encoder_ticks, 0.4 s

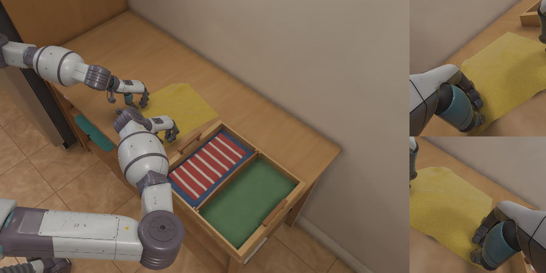R joints 98 48 -87 115 33 -79 84, 722 -148 21, 3 0 -100, 98 -18 3, 13, tips 22 41 153, 30 74 155, 6 75 154. L joints 97 41 -84 107 38 -67 63, 763 67 21, 3 0 -100, -98 18 -3, 11, tips 21 -43 153, 30 -74 155, 6 -75 154. Torso joints 412. Base. Camera 291 -826 1114, 41 42 -81, 70 -71 -1
3163,2591,1064,3361,2428,1150,3006,13,22,41,153,30,74,155,6,75,154,3156,2512,1097,3268,2480,1285,2768,11,21,-43,153,30,-74,155,6,-75,154,412,0,0,2048

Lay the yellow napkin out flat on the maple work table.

3165,2593,1065,3362,2432,1147,3003,16,21,37,154,30,74,154,6,75,154,3156,2512,1098,3268,2483,1282,2766,17,21,-37,155,30,-74,155,6,-75,154,411,0,0,2048
